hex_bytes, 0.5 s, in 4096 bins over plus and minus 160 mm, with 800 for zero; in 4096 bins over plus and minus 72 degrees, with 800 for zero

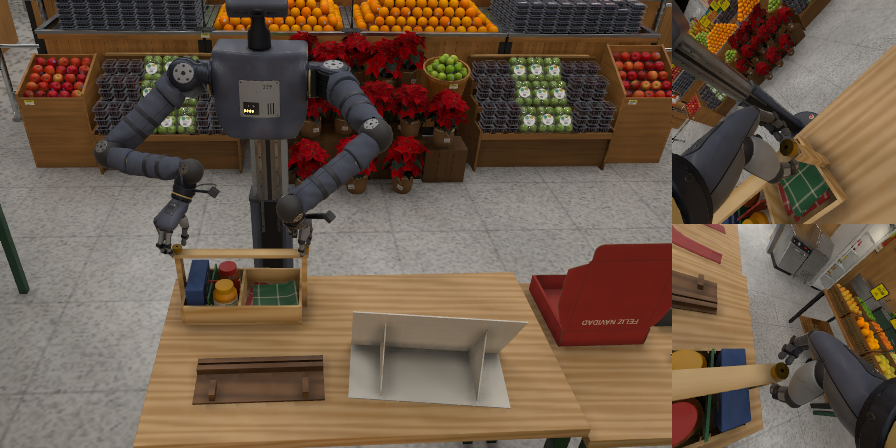R -436 1011 1373, 0 100 0, -53 0 -85, 40, tips 15 20 124, 23 76 125, 6 74 125, -10 41 61, -21 39 55. L -69 1010 1383, 0 100 0, -13 0 -99, 40, tips 16 -19 124, 24 -74 125, 6 -73 125, -10 -41 62, -22 -40 55. Base. Camera 1231, 1 56 83, 100 -2 0

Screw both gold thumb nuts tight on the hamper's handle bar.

80180A7FC8027FA3DD94D80080080080080080080080080080280281D7F87F981C7FD8027FB7F97F53EC9448008008008008008008008008008018018227F97FE809800800800
